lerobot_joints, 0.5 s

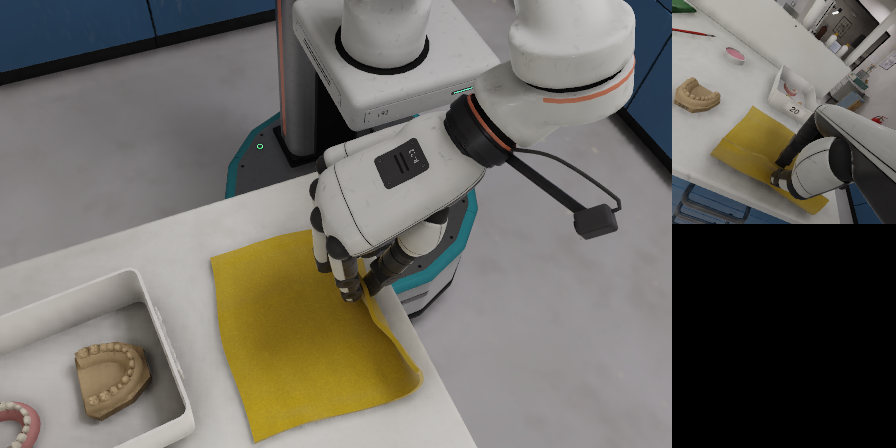R joints 15 15 90 -70 86 69, 584 -297 42, -2 -10 -99, -10 -99 10, 0, tips 22 53 178, 25 73 178, 9 64 89, -14 61 80, -31 59 73. Torso joints 343. Camera 843 -456 600, -50 25 -83, 39 92 4
{"j1.pos": 14.8, "j2.pos": 15.5, "j3.pos": 90.4, "j4.pos": -69.9, "j5.pos": 86.4, "j6.pos": 69.3, "grip.pos": 0, "thumb_x.pos": 21.6, "thumb_y.pos": 52.6, "thumb_z.pos": 177.7, "index_x.pos": 24.9, "index_y.pos": 72.9, "index_z.pos": 178.5, "middle_x.pos": 8.7, "middle_y.pos": 63.9, "middle_z.pos": 89.5, "ring_x.pos": -14.2, "ring_y.pos": 61.1, "ring_z.pos": 79.8, "little_x.pos": -31.0, "little_y.pos": 59.0, "little_z.pos": 72.6, "t1.pos": 343.3}

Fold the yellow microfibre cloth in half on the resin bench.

{"j1.pos": 27.3, "j2.pos": 19.5, "j3.pos": 79.4, "j4.pos": -49.4, "j5.pos": 86.6, "j6.pos": 49.0, "grip.pos": 0, "thumb_x.pos": 22.8, "thumb_y.pos": 69.3, "thumb_z.pos": 172.7, "index_x.pos": 26.6, "index_y.pos": 58.9, "index_z.pos": 173.4, "middle_x.pos": 8.8, "middle_y.pos": 64.0, "middle_z.pos": 89.5, "ring_x.pos": -14.4, "ring_y.pos": 61.3, "ring_z.pos": 79.4, "little_x.pos": -30.9, "little_y.pos": 59.8, "little_z.pos": 72.6, "t1.pos": 343.3}
